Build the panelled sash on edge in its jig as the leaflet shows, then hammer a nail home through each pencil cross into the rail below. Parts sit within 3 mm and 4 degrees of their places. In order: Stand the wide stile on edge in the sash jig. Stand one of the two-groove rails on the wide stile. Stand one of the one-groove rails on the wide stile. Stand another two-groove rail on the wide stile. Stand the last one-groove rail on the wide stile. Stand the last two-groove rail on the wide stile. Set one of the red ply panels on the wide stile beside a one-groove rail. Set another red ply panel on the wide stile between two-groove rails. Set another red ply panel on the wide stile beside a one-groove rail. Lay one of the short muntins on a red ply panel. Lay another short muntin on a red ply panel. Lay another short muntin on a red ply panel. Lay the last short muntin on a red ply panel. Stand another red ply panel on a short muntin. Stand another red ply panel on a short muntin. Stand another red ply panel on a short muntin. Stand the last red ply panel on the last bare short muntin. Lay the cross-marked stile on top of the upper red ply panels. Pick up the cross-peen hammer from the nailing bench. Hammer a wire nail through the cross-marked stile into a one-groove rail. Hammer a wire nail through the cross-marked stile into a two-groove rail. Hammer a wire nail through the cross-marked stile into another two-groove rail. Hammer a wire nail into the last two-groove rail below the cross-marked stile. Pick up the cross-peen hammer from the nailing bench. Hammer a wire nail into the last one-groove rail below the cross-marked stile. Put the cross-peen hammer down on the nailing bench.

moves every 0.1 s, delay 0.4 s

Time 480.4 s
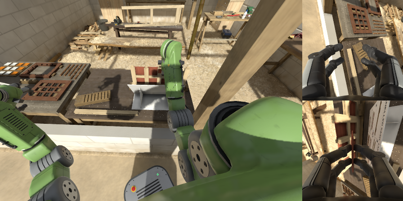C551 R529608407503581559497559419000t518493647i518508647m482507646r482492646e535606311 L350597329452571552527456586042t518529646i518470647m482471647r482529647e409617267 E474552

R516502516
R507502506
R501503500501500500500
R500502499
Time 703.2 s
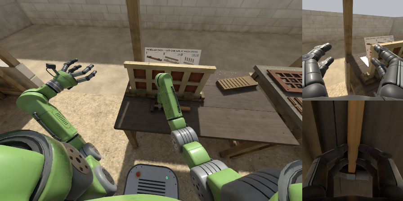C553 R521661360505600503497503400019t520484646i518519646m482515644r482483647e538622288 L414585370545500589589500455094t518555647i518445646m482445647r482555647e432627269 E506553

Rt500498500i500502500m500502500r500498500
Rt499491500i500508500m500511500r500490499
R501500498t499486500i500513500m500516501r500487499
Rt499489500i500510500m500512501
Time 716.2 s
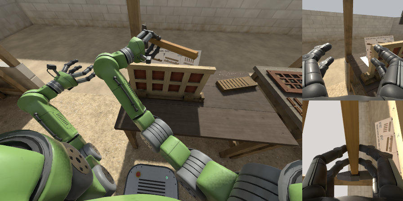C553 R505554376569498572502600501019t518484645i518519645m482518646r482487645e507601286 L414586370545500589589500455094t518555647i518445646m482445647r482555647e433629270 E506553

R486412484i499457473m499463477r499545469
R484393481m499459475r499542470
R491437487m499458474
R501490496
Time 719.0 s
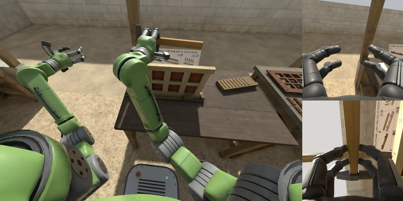C553 R503552371519506598499600494019t518484645i518519646m482518646r482486645e520612276 L395576397513512598599494487052t518538640i518470631m482470631r482530631e424614289 E506553

L493498511502492502500t500491500i500504500m500504500r500495500
L498498503501496501500t500488500
Lt500497498i500508496m500509496r500491496
Lt500500499i500501500m500501500r500499500
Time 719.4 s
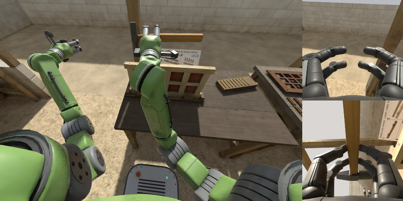C553 R501547365502501600499600499019t518484645i518519646m482518646r482486645e523614274 L384574412489512599599499511028t518527631i518483631m482483631r482517631e424610297 E506553

Lt500497500r500501500
Lt500493498i500507497m500506497r500494497
R502499500 Lt500498501i500499501m500498501r500502501
R502499500 Lt500499501i500498501m500498501
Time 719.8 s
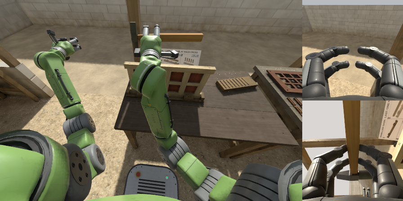C553 R501547365502501600499600499019t518484645i518519646m482518646r482486645e523614274 L382574414484511598599500516013t518518630i518488629m482489629r482511629e425610297 E506553

Lr500505502
hold
hold
hold
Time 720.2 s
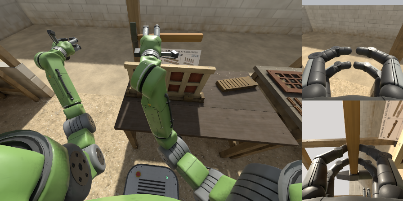C553 R501547365502501600499600499019t518484645i518519646m482518646r482486645e523614274 L382574414484511598599500516008t518514630i518490629m482489629r482510629e425610297 E506553

B501496499
B502491497
B504485495
B505480493
R504499499 B507475491
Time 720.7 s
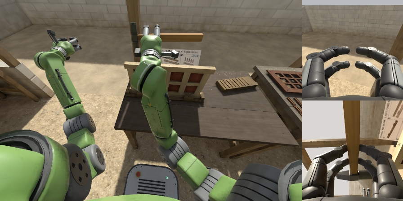C553 R501547365502501600499600499019t518484645i518519646m482518646r482486645e524614274 L382574414484511598599500516011t518514631i518486630m482486631r482514631e426610297 E506553

B508470490
Ri499456471m499458474r499541473 B509465488
B511460487
B512456485
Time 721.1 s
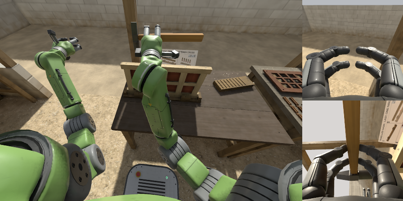C553 R502547366503501600499600499019t518484645i518519646m482518646r482486645e526614274 L383574414484511598599500516011t518514631i518486630m482486631r482514631e428610298 E506553

B513451483
B513447481
B515443481
B516439479
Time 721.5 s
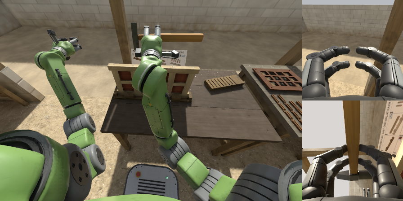C553 R502548366503501600499600499019t518484645i518519646m482518646r482486645e524614274 L383574414484511598599500516011t518514631i518486630m482486631r482514631e426610297 E506553

B517436478
B517434477
B517431477
B518428476
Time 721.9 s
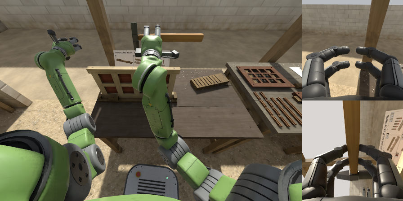C553 R502548366502501600499600499019t518484645i518519646m482518646r482486645e528614274 L383574414484511598599500516011t518514631i518486630m482486631r482514631e430610299 E506553

B519426475
B519426474
B519424474
B519424474
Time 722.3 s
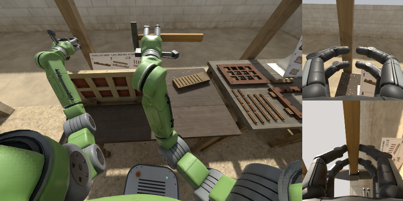C553 R502548365502501600499600499019t518484645i518519646m482518646r482486645e528614274 L382574414484511598599500516011t518514631i518486630m482486631r482514631e430610298 E506553

B519423474
B519423473
Rm499458473r499541473 B519424474
B519424474
